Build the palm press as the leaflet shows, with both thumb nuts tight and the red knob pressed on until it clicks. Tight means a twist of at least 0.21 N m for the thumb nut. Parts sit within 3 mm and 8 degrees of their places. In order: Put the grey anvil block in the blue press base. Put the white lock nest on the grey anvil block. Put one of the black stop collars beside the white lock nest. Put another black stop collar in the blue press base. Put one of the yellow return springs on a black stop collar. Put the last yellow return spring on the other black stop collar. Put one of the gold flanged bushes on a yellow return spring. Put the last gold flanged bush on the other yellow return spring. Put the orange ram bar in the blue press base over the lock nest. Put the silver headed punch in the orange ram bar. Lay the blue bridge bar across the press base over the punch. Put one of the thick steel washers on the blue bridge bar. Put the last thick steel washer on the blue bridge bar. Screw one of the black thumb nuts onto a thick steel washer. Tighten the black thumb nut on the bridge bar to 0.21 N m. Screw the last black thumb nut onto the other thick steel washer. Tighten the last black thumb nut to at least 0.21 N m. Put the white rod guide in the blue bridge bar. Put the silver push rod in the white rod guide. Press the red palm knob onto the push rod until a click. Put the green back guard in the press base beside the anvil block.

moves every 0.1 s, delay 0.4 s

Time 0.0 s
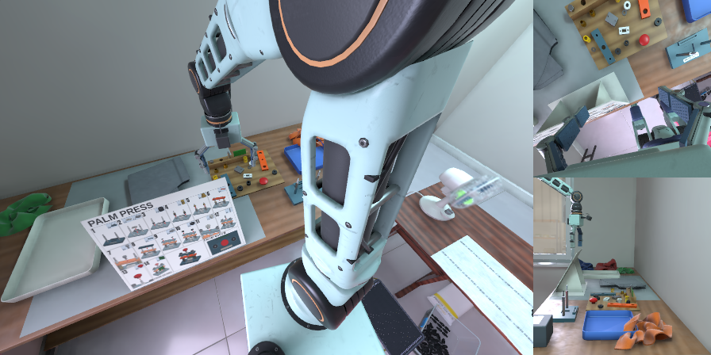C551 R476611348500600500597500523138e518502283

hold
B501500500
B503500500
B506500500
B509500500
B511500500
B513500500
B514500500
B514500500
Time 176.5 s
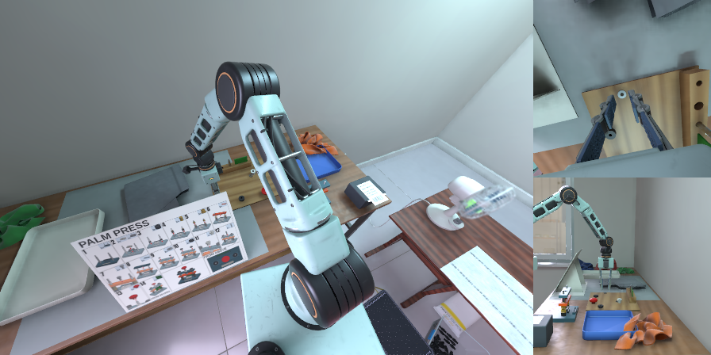C551 R444673369501600500459500591031e494540331

hold
R500500500
R500502500
R500504500
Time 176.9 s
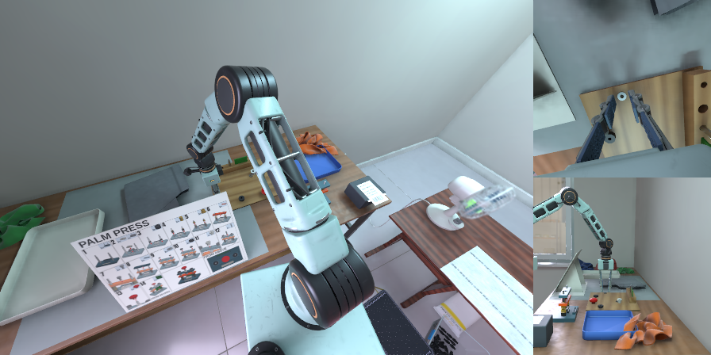C551 R444676369500600500459500591031e493541331

R500505500
R500504500
R500503500
hold
R500501500
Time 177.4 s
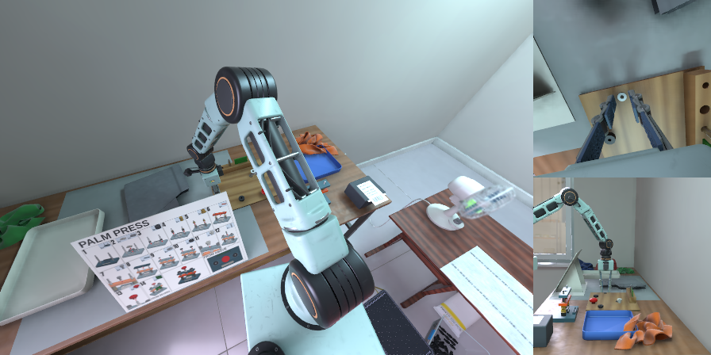C551 R444677369500600500459500591031e493541331

R500501500
hold
R500501500
R500502500
hold
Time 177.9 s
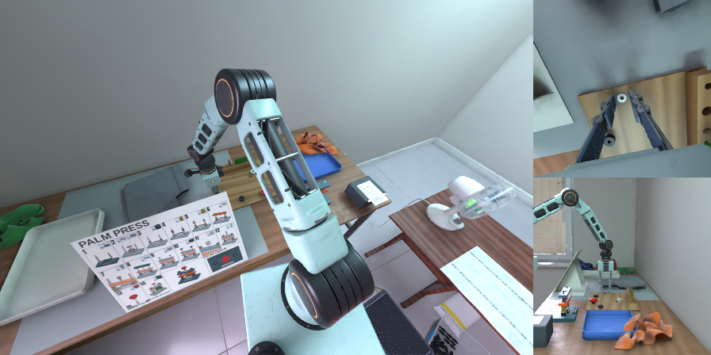C551 R444678369500600500459500591031e493542332

R500500500
hold
hold
hold
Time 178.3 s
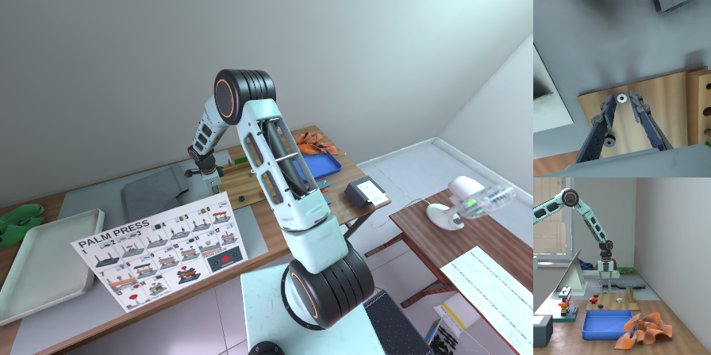C551 R444678369500600500459500591031e493542332

hold
hold
hold
hold
hold
hold
R500500500500500500469
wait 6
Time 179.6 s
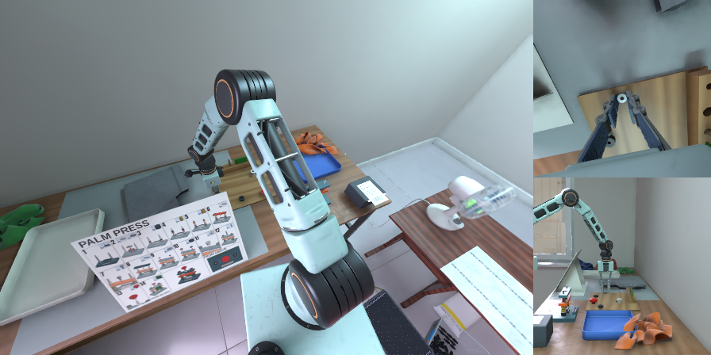C551 R444678369500600500459500591020e493542332

hold
R500496500
R500490499
R501482499
R502474499
R502465499
R504459500
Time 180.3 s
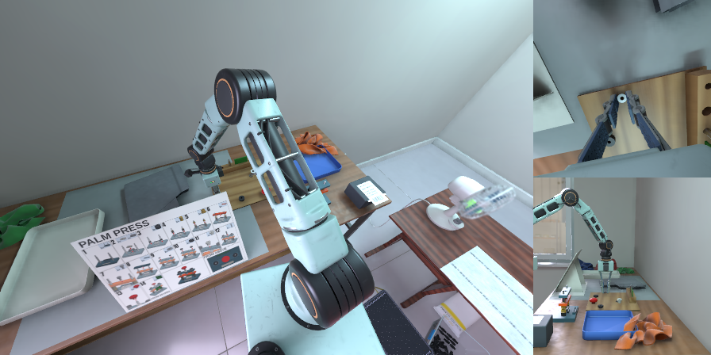C551 R444678369500600500459500591019e493542332

R511457500
R519460500
R528466500
R535474500
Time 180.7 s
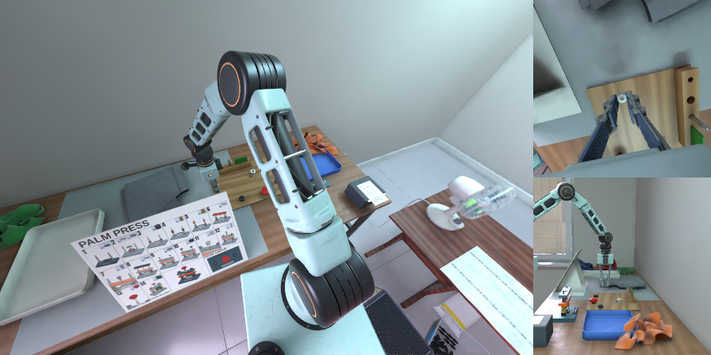C551 R445664368500600501459499591019e496535328

R541481501
R543488501
R545493501
R545495500
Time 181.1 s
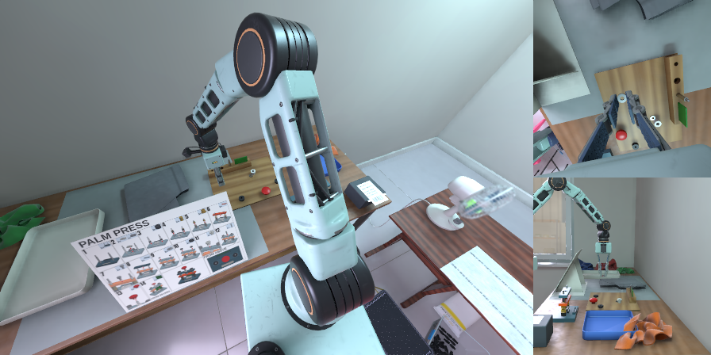C551 R455648369500600501459499591019e506524321

R545496500
R546496500
R548497499
R549497499
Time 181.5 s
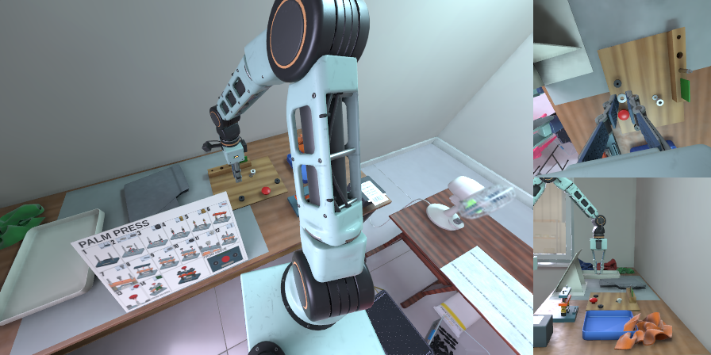C551 R474643369500600501459499591019e517516316

R548496500
R548495500
R547495499
R546495499
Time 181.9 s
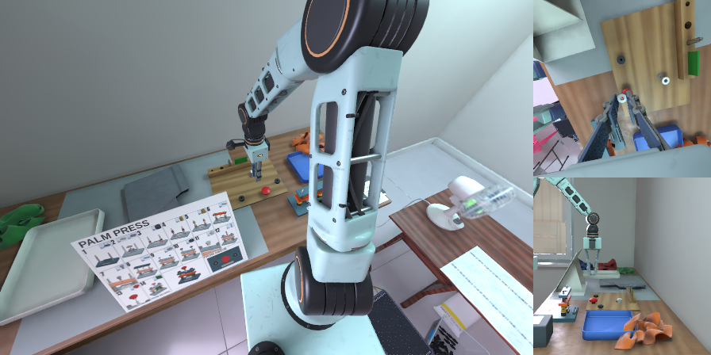C551 R494642369500600500459500591019e527512311

R546496500
R547497501
R548497501
R547495501
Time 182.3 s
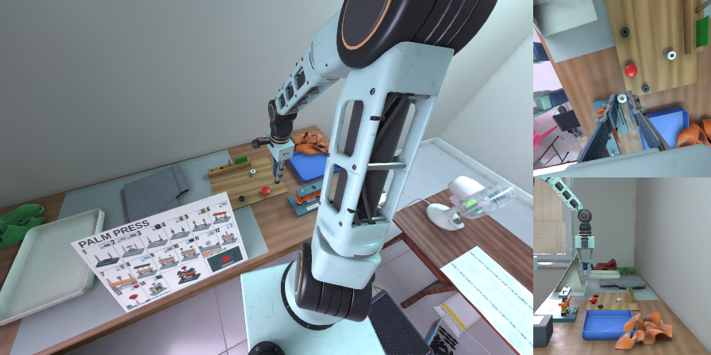C551 R515639369500600501459499591019e535509306

R547494500
R547495499
R544496499
R541498499
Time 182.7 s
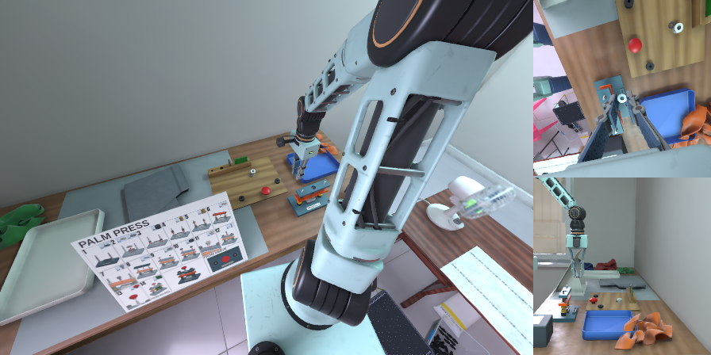C551 R536638370500600500459500591019e542508302

R532507499
R523515499
R513519500
R506519501
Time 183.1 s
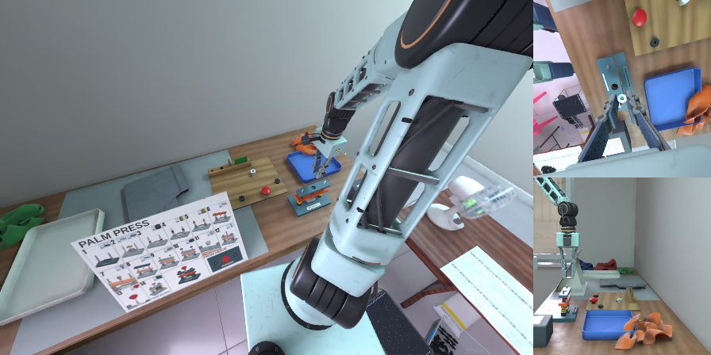C551 R555636370500600500459500591019e548508300

R502516501
R500511500
R500506500
R501503499
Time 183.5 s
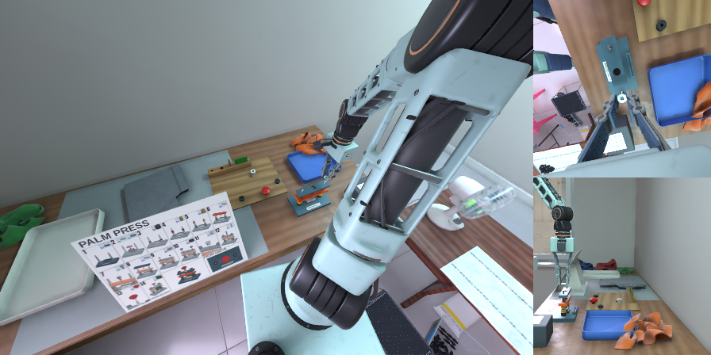C551 R564641369500600500459500591019e553511303

hold
hold
hold
R500500501
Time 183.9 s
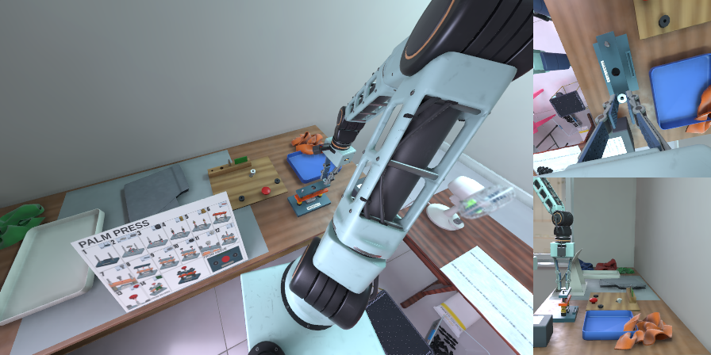C551 R564646370500600500459500591019e555513306

R501500501
hold
R501501500
hold
R501501500
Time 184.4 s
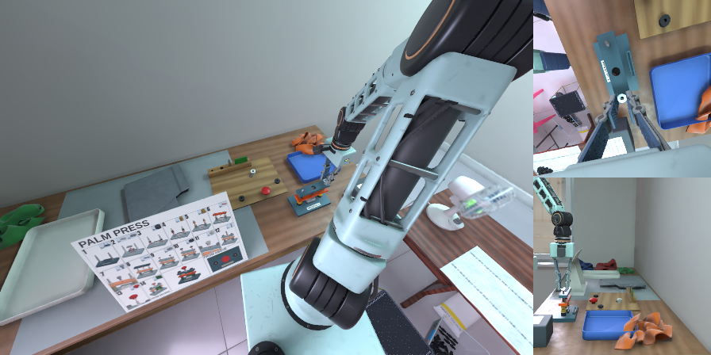C551 R565647370500600500459500591019e555513306

R500501500
R500501500
R500501500
R500501500
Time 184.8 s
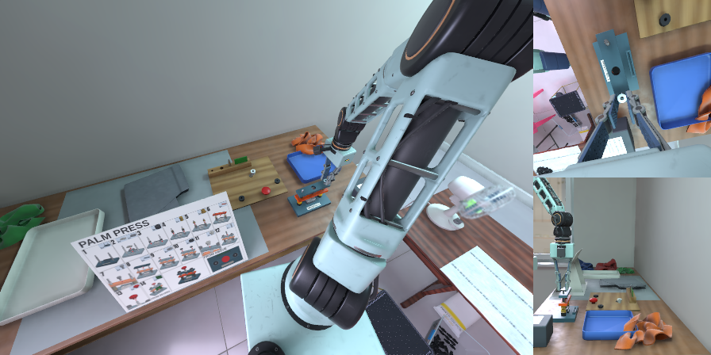C551 R565647370500600500459500591019e555513307

R500502500
hold
R500500500
hold
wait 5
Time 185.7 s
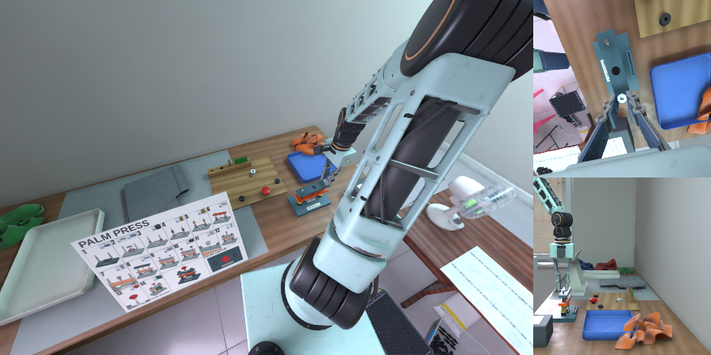C551 R565647370500600500459500591019e555513307

R499500501
hold
R499501500
hold
R500502500
hold
R500502500
hold
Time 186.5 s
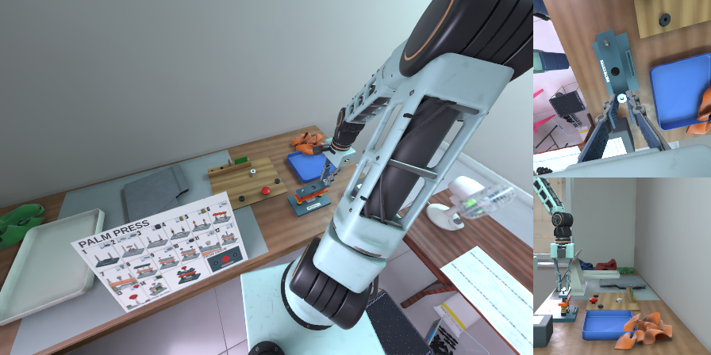C551 R565647370500600500459500591019e555513307

R500501500
R500502500
R500503500
R500503500
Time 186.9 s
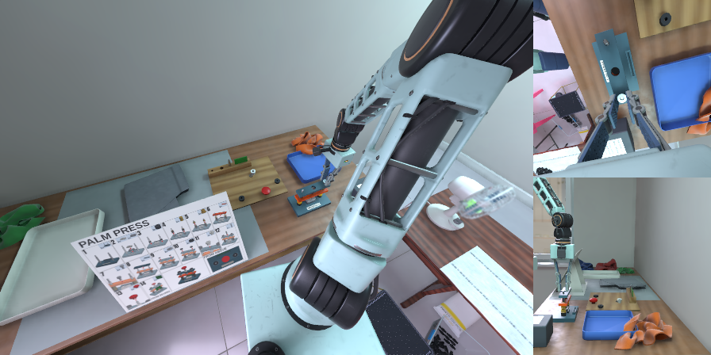C551 R565648370500600500459500591019e555514307

R500503500
R500503500
R500502500
R500502500
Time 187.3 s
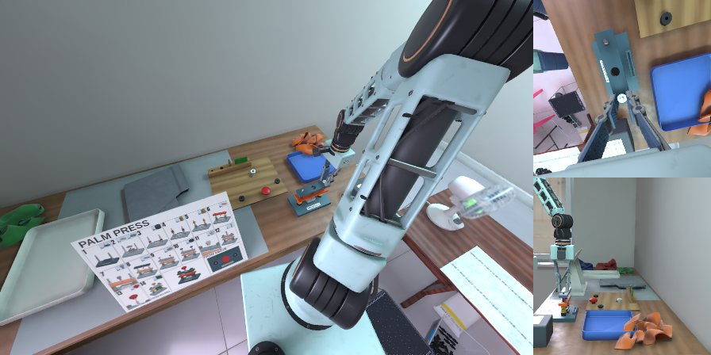C551 R565649370500600500459500591019e555514308

hold
R500501500
R500501500
hold
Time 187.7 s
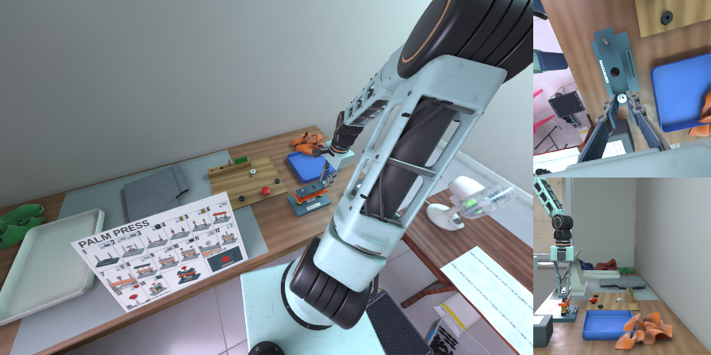C551 R565650370500600500459500591019e556515309

R500501501
R500501501
R500501500
hold
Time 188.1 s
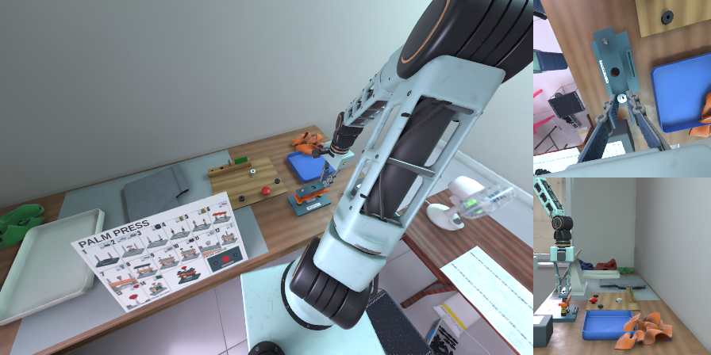C551 R565651370500600500459500591019e556515309

hold
R500501500500500500515
R500501500500500500511
hold
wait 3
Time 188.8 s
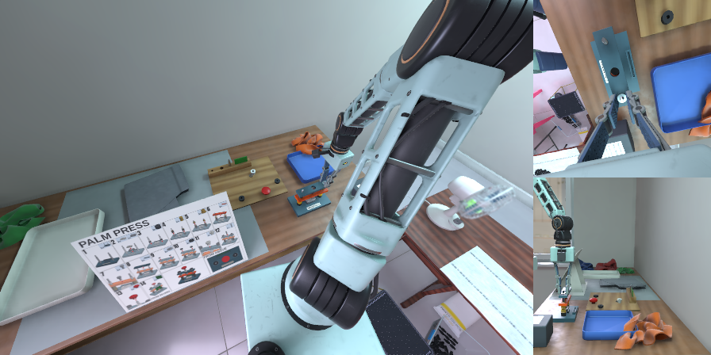C551 R565651370500600500459500591019e556515309

R500497500
R500492500
R499482500
R498474499
R491466503
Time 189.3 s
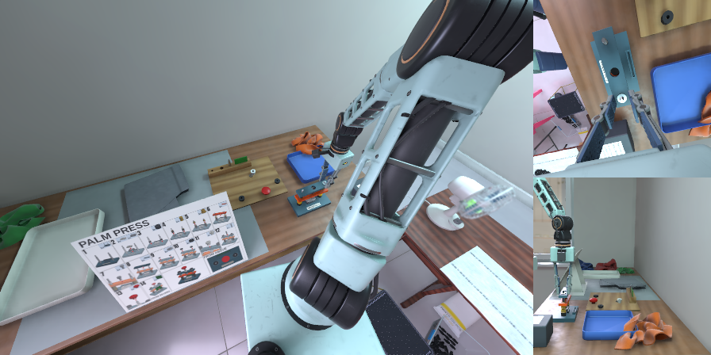C551 R565651370500600500459500591030e556515309

R482465507
R470478512499498500500
R462495515499497500500
R458505517499495500500
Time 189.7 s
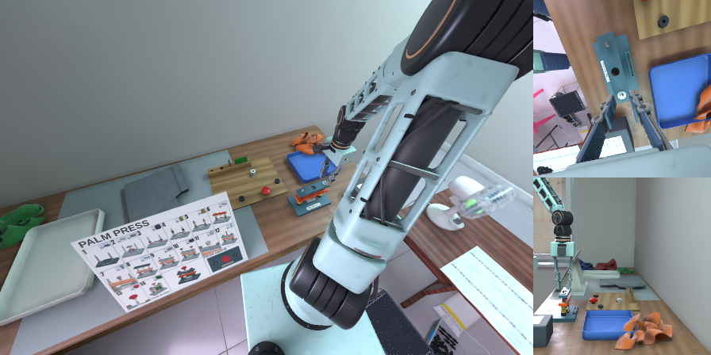C551 R564644370500600501459500591030e554512305

R456507517500494501500
R456507517500494501500
R457506517500494500500
R456507517501493500500
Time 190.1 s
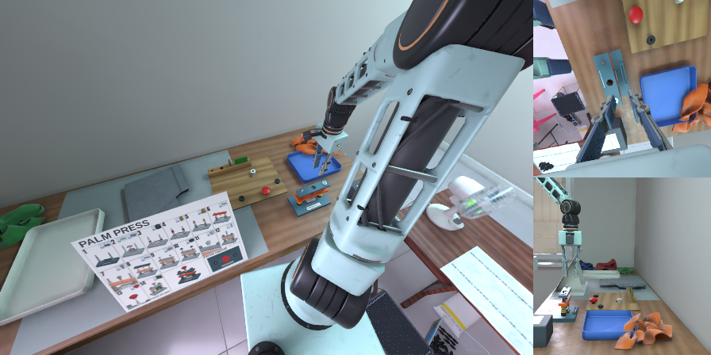C551 R555634374501600500458500591030e548509303

R456508517501492500500
R456507518500492501500
R456507519500492501500
R457506517501492500500
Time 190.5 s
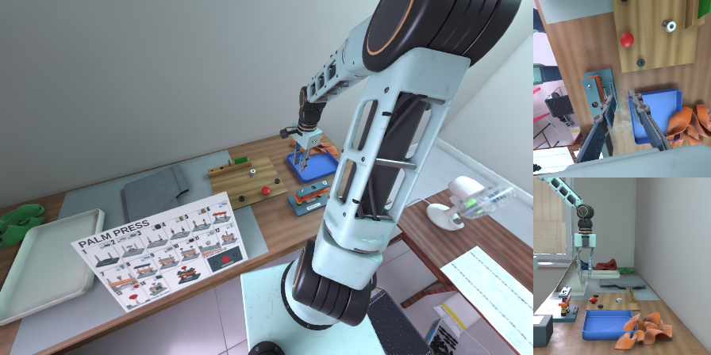C551 R536637381500600499450501587030e544513311

R457506516501492500500
R457507516500492500500
R458510516500492501500
R459517515501492501500
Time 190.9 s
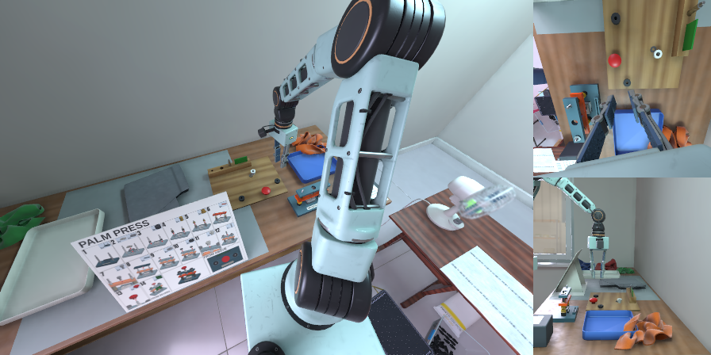C551 R516640388500600499440501580030e538518320

R462524514501493501500
R470530511501493500500
R479534508501493500500
R488533505501494501500
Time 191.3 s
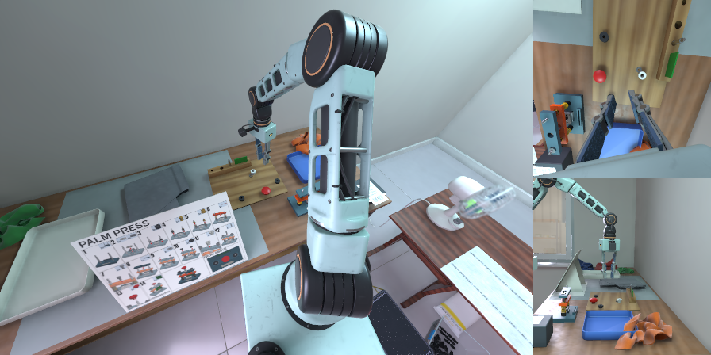C551 R494644395501600499430501571030e530525328

R493530502501494501500
R497525501501496500500
R499520500500497500500
R500515500
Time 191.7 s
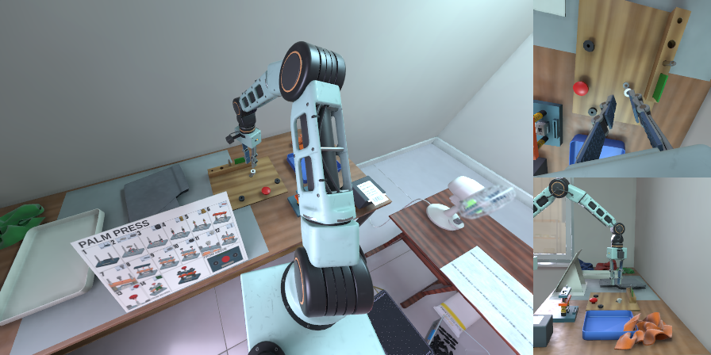C551 R481656400501600500423501563030e522536337

R501511500
R500507500
R500504500
hold
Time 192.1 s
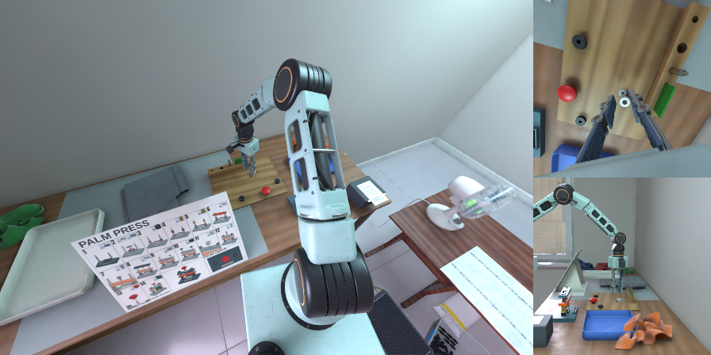C551 R478667401501600500418501558030e520543342

hold
hold
R500501500
R501504500
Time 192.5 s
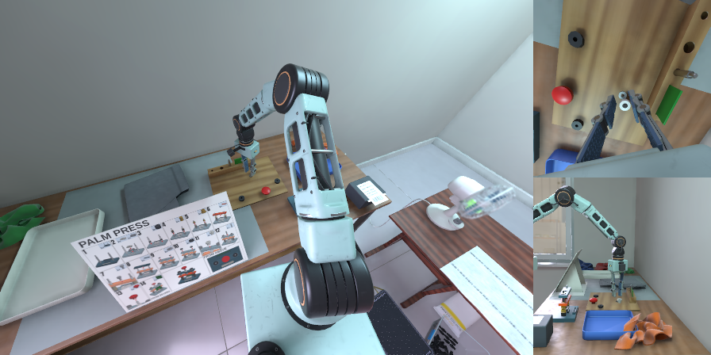C551 R479671401500600500418500558030e520545343

R501505500
R500505500
R499505500
R499506500
R500506500
R500506500
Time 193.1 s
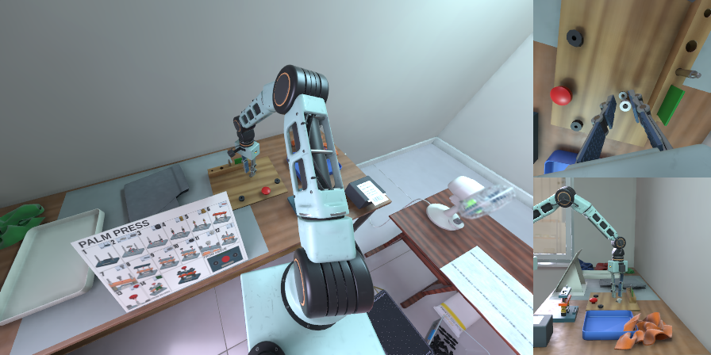C551 R479672401500600500418500558030e520546343

R500506500
R500506500
R500505500
R500503500
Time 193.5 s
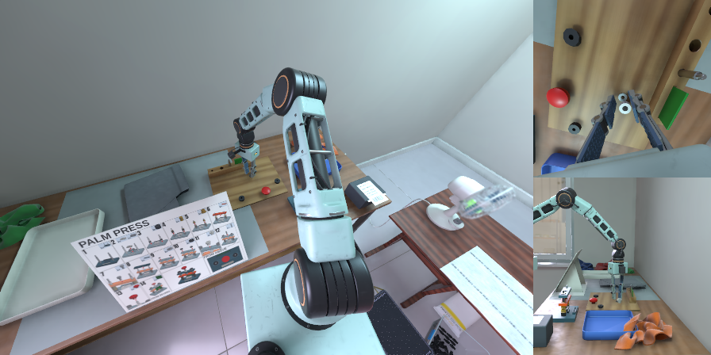C551 R479674401500600500418501558030e519547344

R500502500
hold
R501501500
R500502499
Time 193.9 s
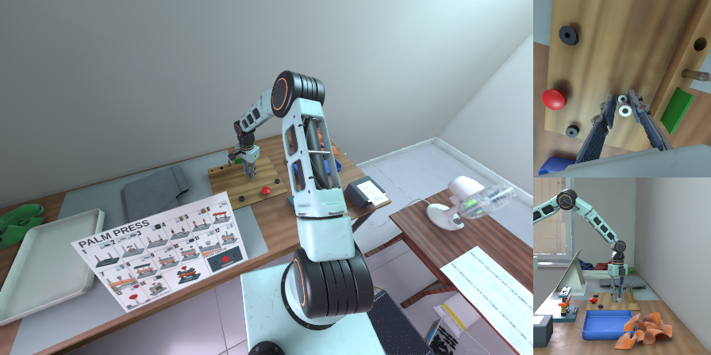C551 R479677401500600500418500558030e519549345

R500502499
hold
R500501500
hold
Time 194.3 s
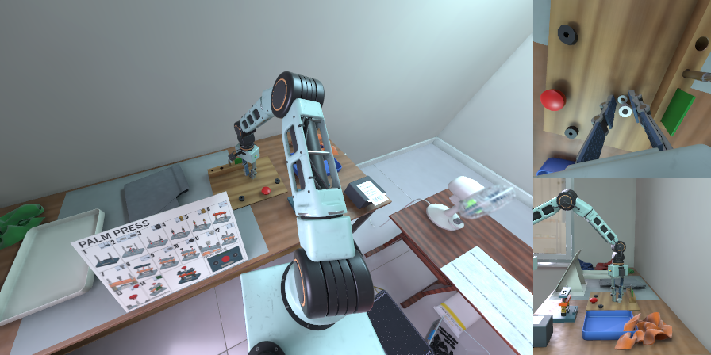C551 R479678401500600500418500558030e519549345

R500501500
R500502500
hold
R500500500
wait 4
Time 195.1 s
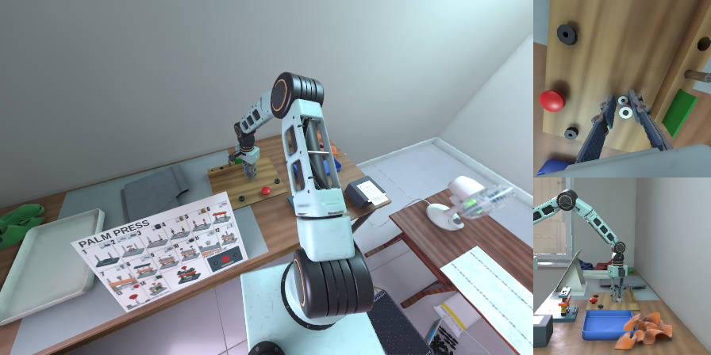C551 R479678401500600500418500558030e519550345

hold
hold
hold
hold
R500500500500500500470
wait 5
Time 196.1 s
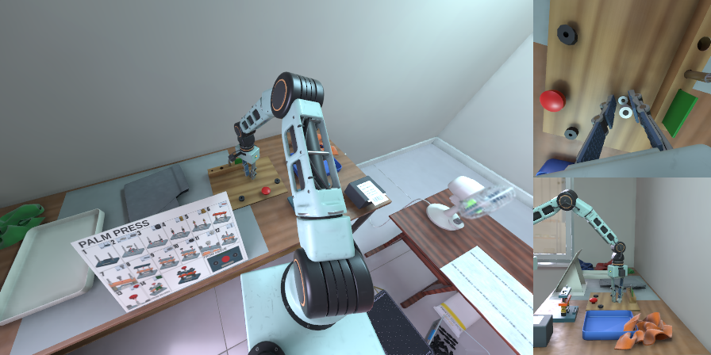C551 R479678400500600500418500558028e519550345

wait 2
R498499498
R497498495
R497497496
R499495499
R499485500
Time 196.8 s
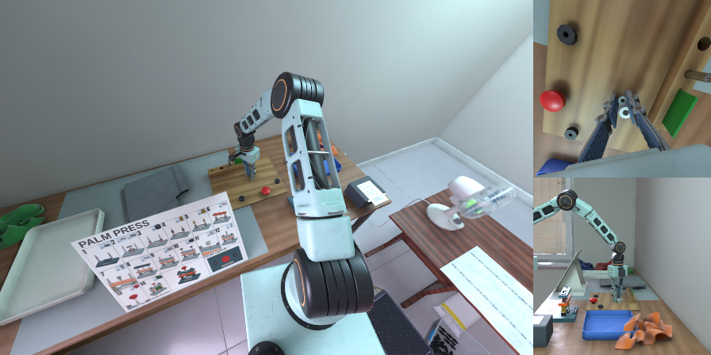C551 R479678400500600500418500558019e519550345

R499473500
R499461499
R501455498500500500500
R506452495
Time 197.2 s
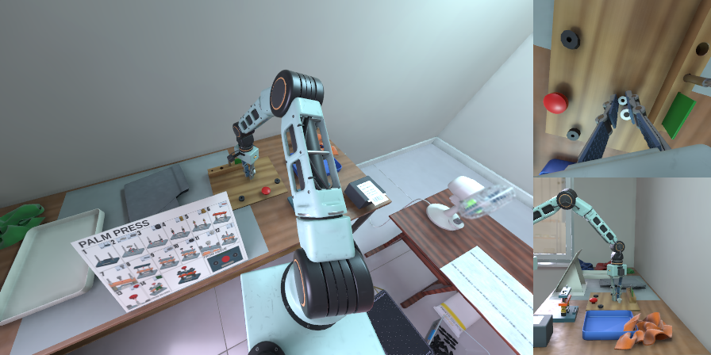C551 R478678399500600500418500558019e518548344

R513456489
R523463483499502500500
R531471478499504500500
R536480474499507500500
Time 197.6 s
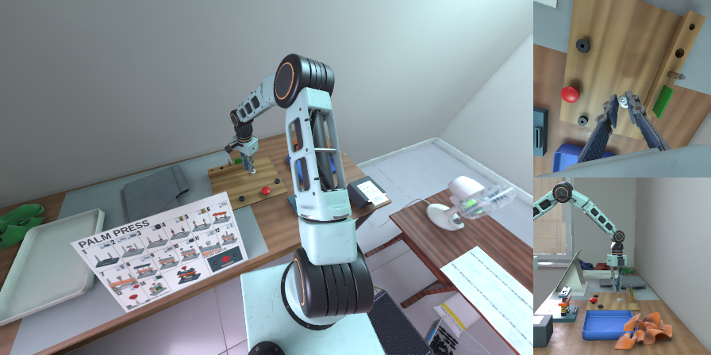C551 R478661399500600501418500558019e521539339

R538489473499508500500
R540494474499509500500
R542494473499510499500
R541493472499511499500
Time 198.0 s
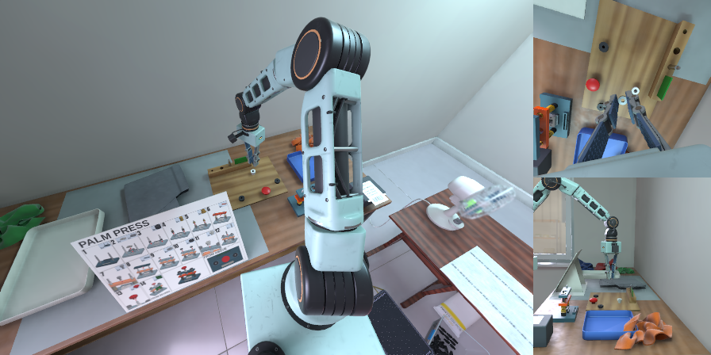C551 R487645392500600501420499560019e528525328

R538493472499511500500
R538494472499510500500
R539495472499510499500
R537495473499511499500
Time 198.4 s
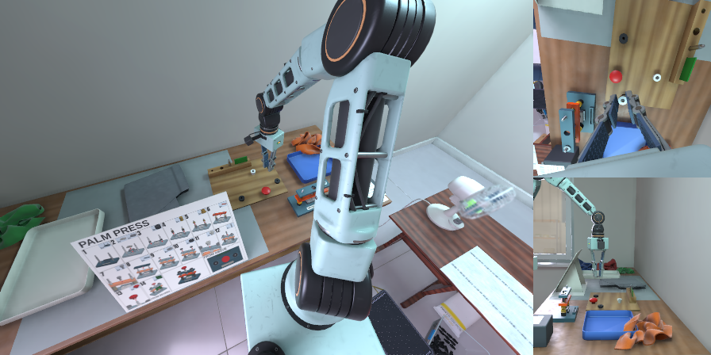C551 R502641382500600501428499569019e536515316

R534495475499510500500
R529500479499509500500
R524508483500509500500
R515514489500508499500
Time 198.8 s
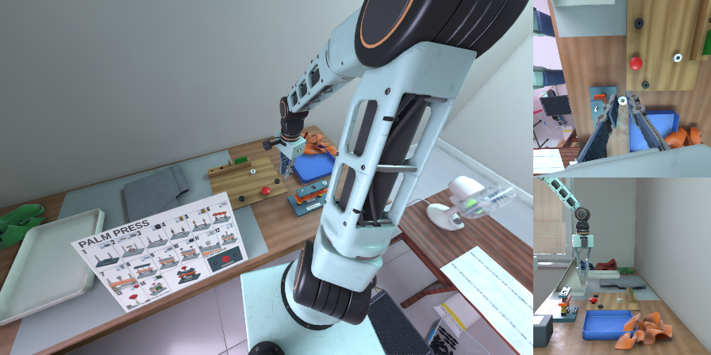C551 R520638370500600501440499580019e540508303

R507517493499506499500
R502516498
R500513500500501500500
R500508500
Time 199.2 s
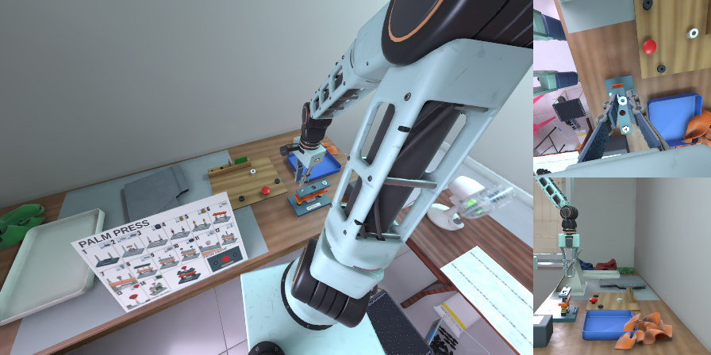C551 R536638360500600501454499589019e541505295

R501504500
hold
hold
hold
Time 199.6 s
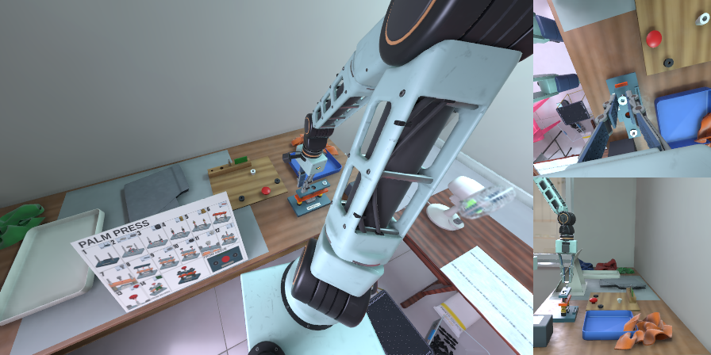C551 R538645358500600499459501591019e543507299

hold
R500501501
R501502501
hold
R500501500
hold
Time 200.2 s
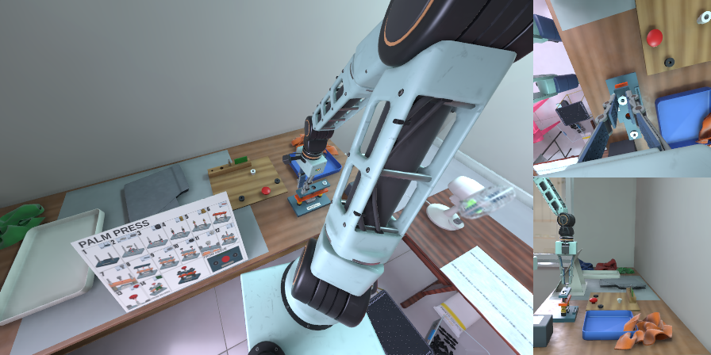C551 R538646358500600500459500591019e543507300

R500502500
R500502500
R500502500
hold
R500501500
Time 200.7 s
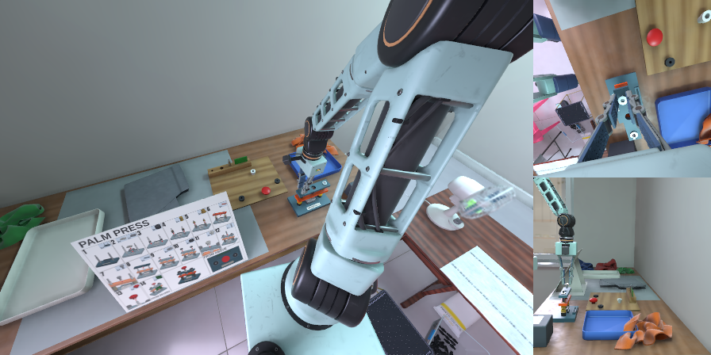C551 R538647358500600500459500591019e543508301

R500501500
R500502500
hold
R500501501
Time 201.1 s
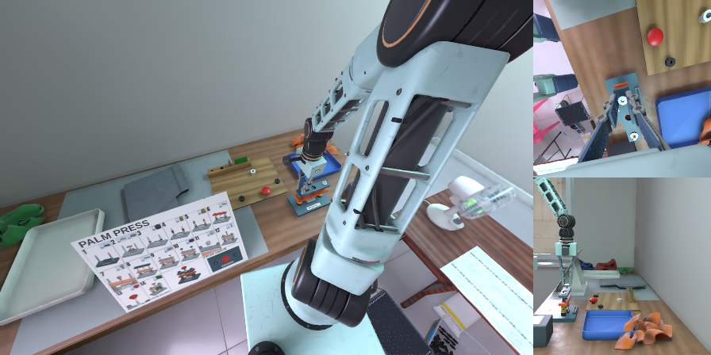C551 R538648358500600500459500591019e544508301

R500501501
R500502501
R500503500
R500504500
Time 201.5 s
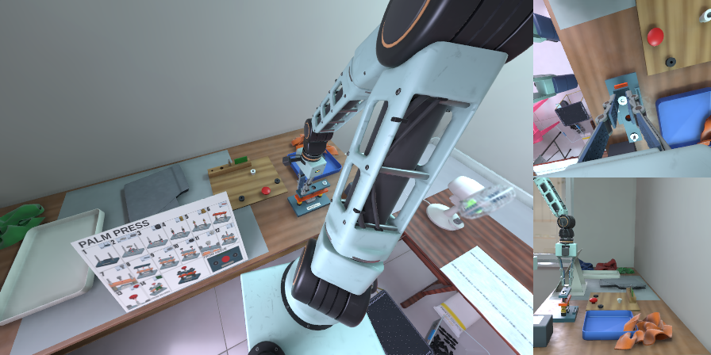C551 R538648358500600500459500591019e544508302

R500504500
R500503500
R500502500
R500502500
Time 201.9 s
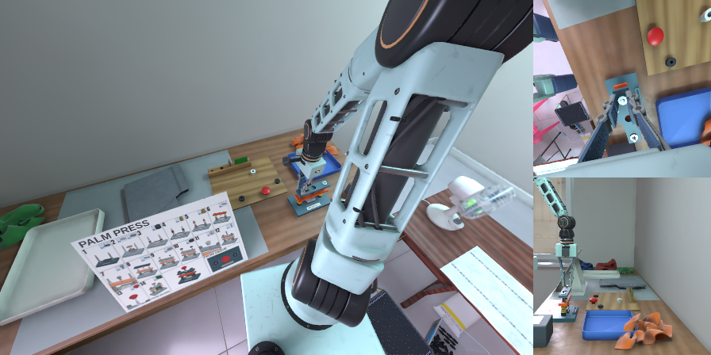C551 R538649358500600500459500591019e544509303

hold
R500501500
R500501500
R500502500
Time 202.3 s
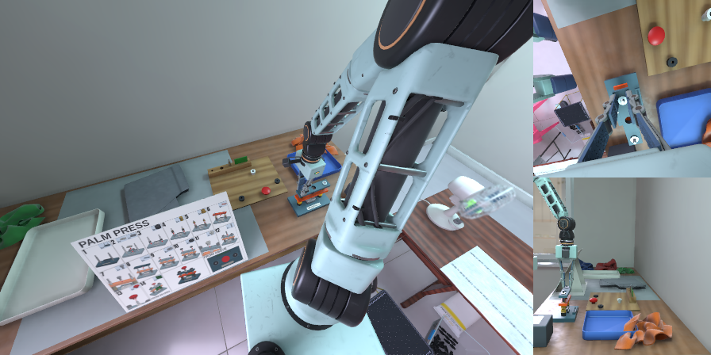C551 R538650358500600500459500591019e544509304

hold
R500500500
hold
hold
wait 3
